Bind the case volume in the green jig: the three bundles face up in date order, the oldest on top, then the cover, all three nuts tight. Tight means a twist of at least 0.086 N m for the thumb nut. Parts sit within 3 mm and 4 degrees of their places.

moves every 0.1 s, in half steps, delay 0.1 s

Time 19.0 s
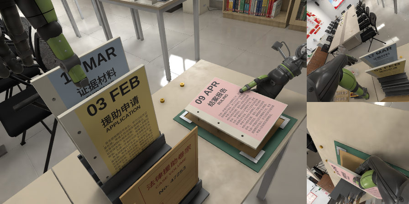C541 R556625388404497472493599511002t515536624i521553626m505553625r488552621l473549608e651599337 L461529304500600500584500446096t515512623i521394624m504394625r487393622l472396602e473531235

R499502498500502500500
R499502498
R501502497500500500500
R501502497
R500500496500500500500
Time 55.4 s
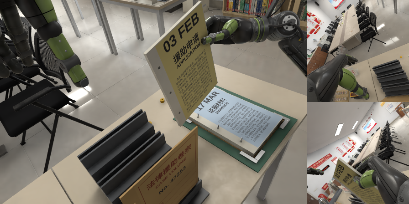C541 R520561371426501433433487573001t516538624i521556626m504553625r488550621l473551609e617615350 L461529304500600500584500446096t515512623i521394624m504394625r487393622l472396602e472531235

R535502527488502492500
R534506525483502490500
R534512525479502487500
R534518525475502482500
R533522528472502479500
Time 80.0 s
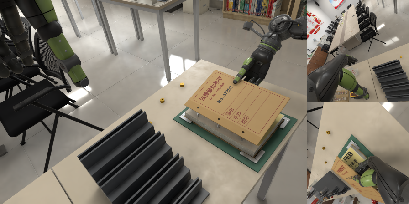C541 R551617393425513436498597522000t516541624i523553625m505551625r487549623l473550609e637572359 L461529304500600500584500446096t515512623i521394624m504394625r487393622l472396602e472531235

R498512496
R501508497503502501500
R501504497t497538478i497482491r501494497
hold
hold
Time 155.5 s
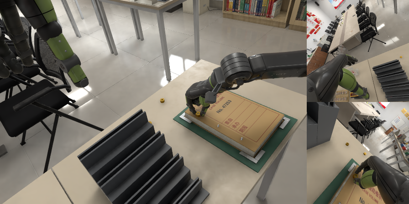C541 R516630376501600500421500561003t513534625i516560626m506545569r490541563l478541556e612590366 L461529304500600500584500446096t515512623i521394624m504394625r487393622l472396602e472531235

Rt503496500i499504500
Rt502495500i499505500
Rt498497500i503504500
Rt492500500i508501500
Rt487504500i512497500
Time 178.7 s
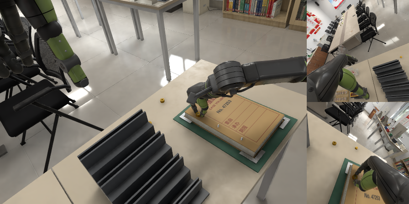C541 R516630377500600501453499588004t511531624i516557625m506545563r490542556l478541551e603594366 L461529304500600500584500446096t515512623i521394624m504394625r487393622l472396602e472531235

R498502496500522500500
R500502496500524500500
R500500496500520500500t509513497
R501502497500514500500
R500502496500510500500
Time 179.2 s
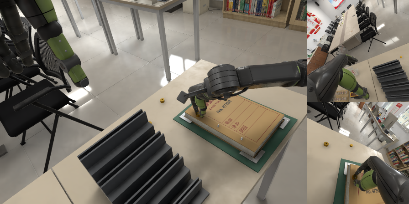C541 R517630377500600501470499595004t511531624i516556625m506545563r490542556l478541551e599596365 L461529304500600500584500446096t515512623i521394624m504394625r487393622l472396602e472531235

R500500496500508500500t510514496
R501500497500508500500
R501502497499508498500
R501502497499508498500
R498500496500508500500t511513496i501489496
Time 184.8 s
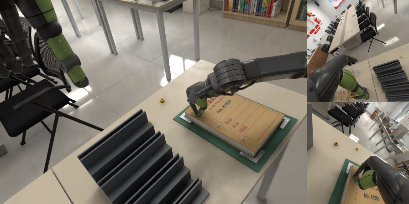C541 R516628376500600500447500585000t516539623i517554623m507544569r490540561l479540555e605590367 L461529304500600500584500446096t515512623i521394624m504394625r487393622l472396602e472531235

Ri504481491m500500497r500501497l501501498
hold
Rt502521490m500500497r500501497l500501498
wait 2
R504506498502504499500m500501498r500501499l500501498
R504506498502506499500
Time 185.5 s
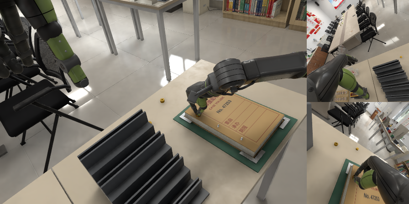C541 R516628376500600500447500585000t516539623i517553623m507544565r490542557l479541552e605590367 L461529304500600500584500446096t515512623i521394624m504394625r487393622l472396602e472531235

R504506498499508498500
R504506498499510498500
R504506498499510498500
R504506498499510498500
R504506498499510498500
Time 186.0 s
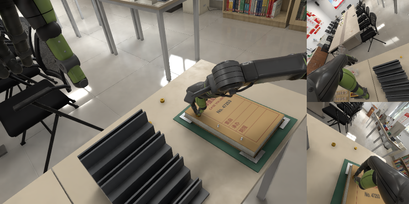C541 R516628376499600500454499589000t515539623i517553623m507545563r490542556l478542551e603591367 L461529304500600500584500446096t515512623i521394624m504394625r487393622l472396602e472531235

R504506498499510498500
R504506498499510498500
R504506498501510497500
R504506498501510497500
R504506498499510498500
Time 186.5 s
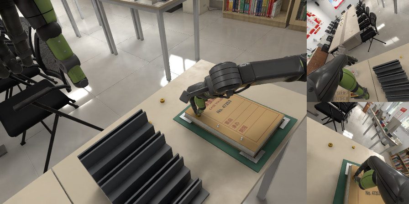C541 R516628376499600501462499592000t514540623i517553623m507545563r490542556l478542551e600592367 L461529304500600500584500446096t515512623i521394624m504394625r487393622l472396602e472531235

R504506498499508498500
hold
R506506498499504498500
R506506498499504498500
R506506498499504498500
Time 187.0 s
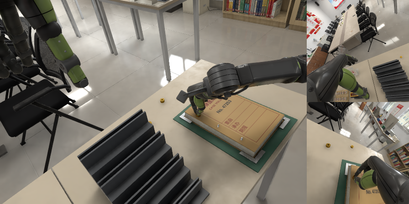C541 R516628376499600500466499594000t514540622i517553623m507545563r490542556l478542551e599592367 L461529304500600500584500446096t515512623i521394624m504394625r487393622l472396602e472531235

R506506498499504498500
R506506498499504498500
R504506498499504498500
R504506498498504496500
R506506498498504496500
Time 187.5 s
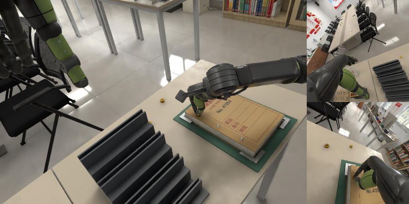C541 R516628376499600500469499595000t514539622i517553623m507545563r490542556l478542551e599593367 L461529304500600500584500446096t515512623i521394624m504394625r487393622l472396602e472531235

R506506498499504498500
R506506498501504497500
R506506498501506497500
R506506498499510498500
R504506498499510498500
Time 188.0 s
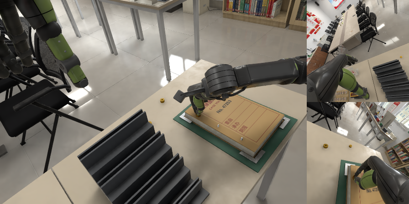C541 R516628376499600501473499596000t513540622i517553623m507545563r490542556l478542551e597593367 L461529304500600500584500446096t515512623i521394624m504394625r487393622l472396602e472531235

R504506498499510498500e492498501
R506506498499510498500
R506506498498510496500e490494502
R506506498498510496500
R506506498499510498500e491492504
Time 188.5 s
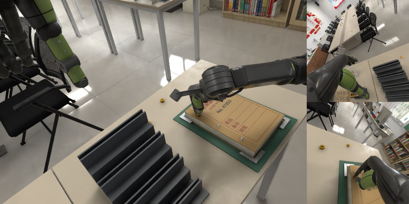C541 R516628376500600500481500598000t513539622i517553623m507545563r490542556l478542551e595592367 L461529304500600500584500446096t515512623i521394624m504394625r487393622l472396602e472531235

R506506498499508498500
R506506498499506498500
R506506498499506498500
Re496496500
R506506498498504496500
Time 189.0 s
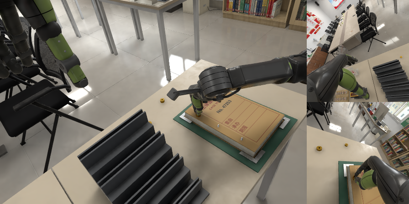C541 R516628376499600500487499599000t512540622i517553623m507545563r490542556l478542551e594591368 L461529304500600500584500446096t515512623i521394624m504394625r487393622l472396602e473531235

R506506498498504496500
R505506496499506498500e494496500
R505506496499508498500
R505506496499510498500e490492502
R505506496499512498500
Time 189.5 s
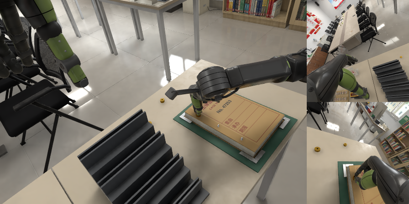C541 R516628377499600500492500600000t512540622i517553623m507545563r490542556l478542551e592589368 L461529304500600500584500446096t515512623i521394624m504394625r487393622l472396602e472531235

R507506495499510498500e490492502
R507506495498508496500
R507506495498506496500
hold
hold
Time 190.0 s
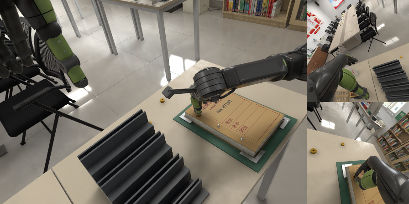C541 R516628377499600500499500600000t512540622i517553623m507545563r490542556l478542551e591588368 L461529304500600500584500446096t515512623i521394624m504394625r487393622l472396602e472531235

R501498497500500500500
hold
hold
hold
R501498497500500500500
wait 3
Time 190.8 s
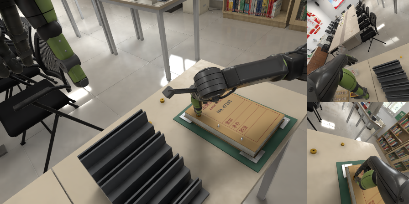C541 R516628377499600500498500600000t512540622i517553623m507545563r490542556l478542551e591588368 L461529304500600500584500446096t515512623i521394624m504394625r487393622l472396602e472531235

Rt506520491i503483491r499501500
Rt505512495i502491495m500500502r500500502l501499502
Rt504497500i499504500m500499505r500498507l501499503
Rt502488502i498513502m500498508r500498508l501498507
Rt503486503i497515503m499499509l500498504
Rt502485503i498513503r500500504
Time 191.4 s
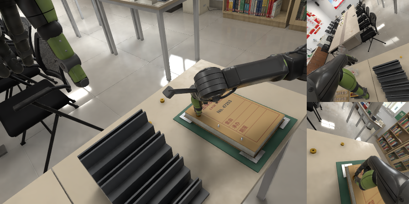C541 R516628377499600500498500600000t514536622i517560624m507543570r490541563l479540556e591588368 L461529304500600500584500446096t515512623i521394624m504394625r487393622l472396602e472531235

Rt502488502i499504501m500500502l500500502
Rt500497500m500500501l500500502
Rt500502499
Rt499504499l500500501
Rl500500501
R501500497499494498500
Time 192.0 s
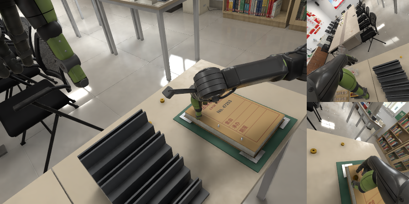C541 R516628376499600500498500600014t515526624i515567626m506543574r490541566l479540559e591588368 L461529304500600500584500446096t515512623i521394624m504394625r487393622l472396602e472531235

R503504497499486498500e512486504
R505502496501476497500
R503500497500466500500
R501498497500460500500
R502498499500458500500
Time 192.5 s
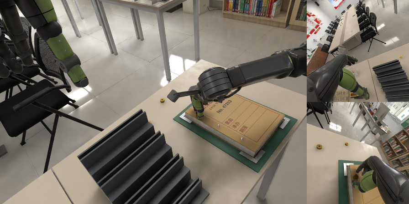C541 R516629376500600500478500597013t515527624i515567626m506543574r490541566l479540559e598584369 L461529304500600500584500446096t515512623i521394624m504394625r487393622l472396602e472531235

R501498497500458500500
R501498497500464500500
R501496497501474502500
R501496497501482502500
hold
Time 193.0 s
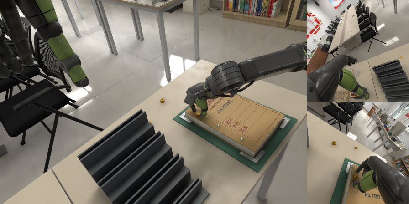C541 R516629376500600501448500586013t515527624i515567626m506543574r490541566l479540559e605581369 L461529304500600500584500446096t515512623i521394624m504394625r487393622l472396602e472531235

hold
R501498497500500500500i500498499
Rt500502500i500495499
R500498496t501507499i501491498m500500498r500500498l500500499
R500498496t500503499i500497499m500501500r500499500l500499500
R501500497t499499501i499503501m500500501
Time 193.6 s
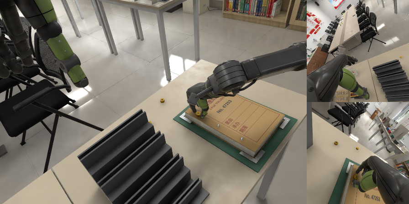C541 R516629376500600500446500584007t516530624i516561624m506543573r490541565l478540559e605581369 L461529304500600500584500446096t515512623i521394624m504394625r487393622l472396602e472531235

Rt499497501i499505501r500500501
R499500498
R501498497t500498500
R501498497t500498500
hold
hold
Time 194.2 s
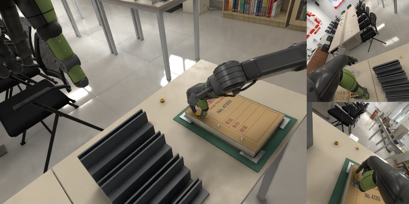C541 R516630376500600500446500584011t515528624i515566625m506543575r490540566l478539559e605581369 L461529304500600500584500446096t515512623i521394624m504394625r487393622l472396602e472531235

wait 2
Rt500505500i500496500
hold
Ri500495500
Rt500499500i500495500
Rt500499500i500495500
Rt501504499i501496499m500500499
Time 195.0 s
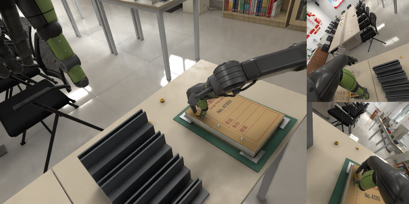C541 R516630376500600500446500584007t515530625i515561626m506543575r490540566l478539559e605581369 L461529304500600500584500446096t515512623i521394624m504394625r487393622l472396602e472531235

R501500497t501512497i502491496m500500497r500500498l501501498
Rt502518495i503485494r500500497
Rt501518494i502485494m500500497l501501497
Rt501513496i501488496m500500497r500500497
R500498500500500500500t500507498i500493498m500500497r500500497l500500498
R502498499i501493498m500500497l500500498
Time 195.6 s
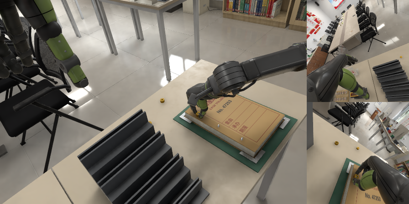C541 R516630376500600500446500584004t515533624i516559625m506544570r490540562l479540556e605582369 L461529304500600500584500446096t515512623i521394624m504394625r487393622l472396602e472531235

Rt501509497i502491497m500500497r500500497l500500498
Rt501512496i502488496m500500497l500501498
Rt501514495i502487495m500500497r500501497l500501498
Rt500512496i501489496m500500497l500501498
R501498497500504500500t501514496i502487496m500500497r500501498l500501498
R501498497500508500500t501516495i503486495m500501498
R502500499500510500500m500501498r499501499
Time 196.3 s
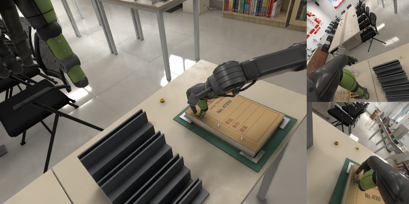C541 R516630376500600500448500585003t515533624i516559625m507544564r490541557l479541552e605582369 L461529304500600500584500446096t515512623i521394624m504394625r487393622l472396602e472531235

R501500497500510500500i502485494r499501499
R499498498500510500500i501486495
R499498498500510500500
R502500499500508500500
R502498499500508500500
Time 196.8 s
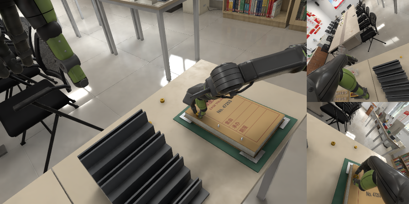C541 R516630376500600500456500590003t514533624i516559625m507545563r490542556l478542551e603583369 L461529304500600500584500446096t515512623i521394624m504394625r487393622l472396602e472531235

R502498499499510498500
R502500499501510497500
R501500497502510499500
R504498498500510500500
R504498498500510500500t505516495r500501499
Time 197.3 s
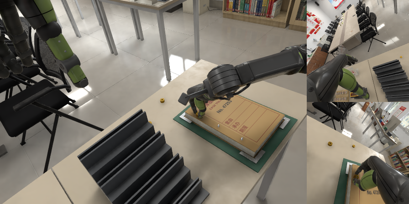C541 R516630376500600500464500593003t513533624i517559625m507545562r490542556l478542551e600584369 L461529304500600500584500446096t515512623i521394624m504394625r487393622l472396602e472531235

R502500499500510500500
R501500497500510500500
R501498497500508500500
R501498497500506500500
R504498498499504498500
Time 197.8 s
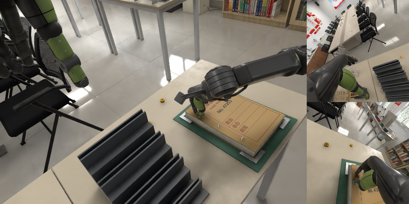C541 R516630376500600500471500596003t514533624i517558625m507545562r490543556l478542551e598584369 L461529304500600500584500446096t515512623i521394624m504394625r487393622l472396602e472531235

R504500498499504498500
R503500497500504500500
R503498497502504499500
R503500497500504500500
R501500497500504500500
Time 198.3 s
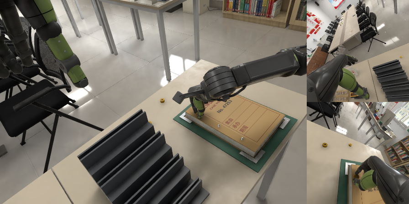C541 R516630376500600500474500597003t514533624i517559625m507545562r490543556l478542551e598585369 L461529304500600500584500446096t515512623i521394624m504394625r487393622l472396602e472531235

hold
R503500497499504498500t505516495i501487495
hold
R503500497500504500500
hold
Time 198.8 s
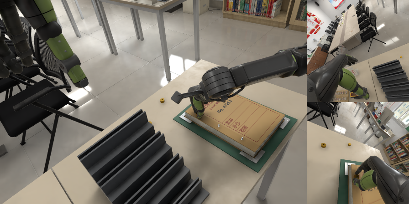C541 R516630376500600500477500597003t514533624i516559625m507545562r490543556l478542551e597585369 L461529304500600500584500446096t515512623i521394624m504394625r487393622l472396602e472531235

R503498497500504500500
hold
R501500497499504498500
hold
R501500497500504500500
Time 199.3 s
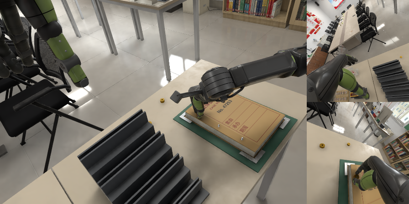C541 R516630376500600500480500598003t515533624i516559625m507545562r490543556l478542551e596585369 L461529304500600500584500446096t515512623i521394624m504394625r487393622l472396602e472531235

R503500497500504500500t506516495
R503500497500506500500
R501498497500508500500
R501500497500506500500
R500500496500504500500
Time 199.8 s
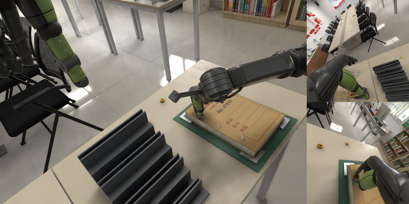C541 R516630376500600500485500599004t515533624i516559625m507545562r490543556l478542551e595586369 L461529304500600500584500446096t515512623i521394624m504394625r487393622l472396602e472531235

R500498496500504500500
R501498497500504500500
R501498497500504500500
R501498497500504500500
R498500496500506500500
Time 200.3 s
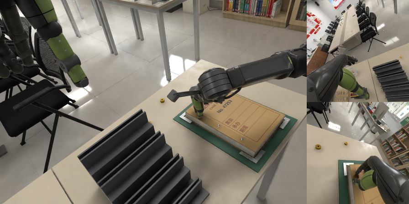C541 R516630376500600500488500599003t515533624i516559625m507545562r490543556l478542551e594586369 L461529304500600500584500446096t515512623i521394624m504394625r487393622l472396602e472531235

R498498496500508500500
R501498497500510500500
R501498497500510500500
R501498497500510500500
R501500497500510500500
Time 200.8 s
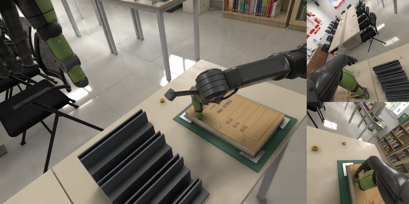C541 R516630376500600500496500600003t515533624i516559625m507545562r490543556l478542551e592587369 L461529304500600500584500446096t515512623i521394624m504394625r487393622l472396602e472531235

R501498497
R503498497499504498500t500513495
R503498497499504498500
R503500497500504500500
Rt498511496
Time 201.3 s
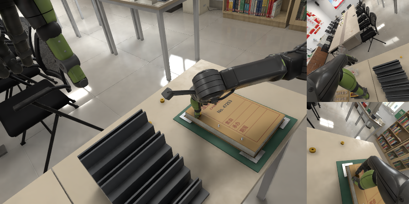C541 R516630376500600500501500600000t520537623i516559625m507545562r490543556l478542551e590587368 L461529304500600500584500446096t515512623i521394624m504394625r487393622l472396602e472531235

R503498497500504500500
R503498497499506498500
R503500497499508498500
hold
Rt497511496
